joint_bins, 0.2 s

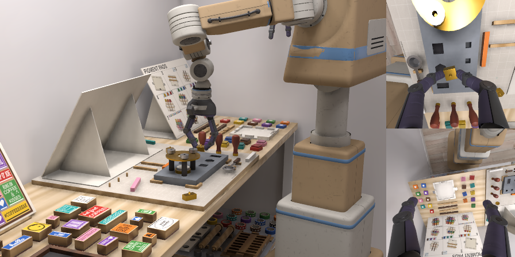R joints 132 30 -93 124 -84 40 96, 286 -195 401, 0 0 -100, 0 100 0, 126, tips 0 -74 146, 0 74 147. L joints 79 45 -106 113 -71 -17 -14, 309 293 87, 1 0 -100, 98 18 1, 20, tips 0 18 146, 0 -18 146. Torso joints 599. Base. Camera -598 1701 540, 54 -81 -23, -83 -56 1

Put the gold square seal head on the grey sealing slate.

128 128 128 128 128 128 128 255 128 128 128 128 128 128 127 149 123 144 131 120 92 10 128 128 128 128 128 128 128 128 128 128
